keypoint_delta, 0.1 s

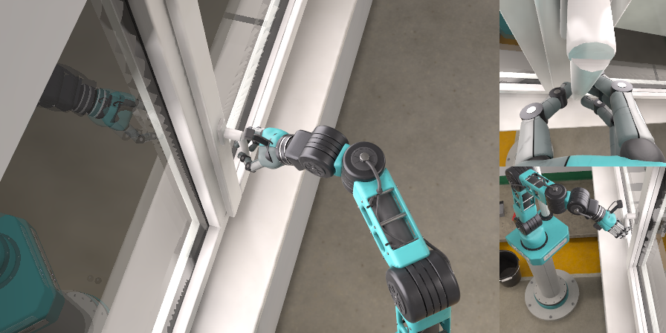R -114 1363 678, -68 63 38, 27 -27 93, 12, tips 0 -18 122, 19 -1 120, 0 9 121, -19 3 120. Camera 2709, -7 90 42, 100 8 0

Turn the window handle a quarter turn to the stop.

R504500509503495517497501495t500527488i500496497m500495498r500497499
